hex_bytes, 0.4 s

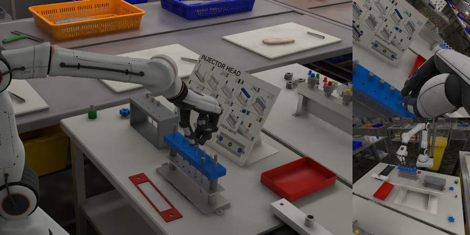R 91 755 1320, 7 100 3, 83 -8 55, 0, tips 21 54 177, 34 74 178, 9 75 178, -15 60 82, -31 59 74. Base. Camera 1811, 2 46 89, 100 -4 0

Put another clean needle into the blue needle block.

8097EE8AD800800800FFF800800800800800800800800800800800800800800800800800800
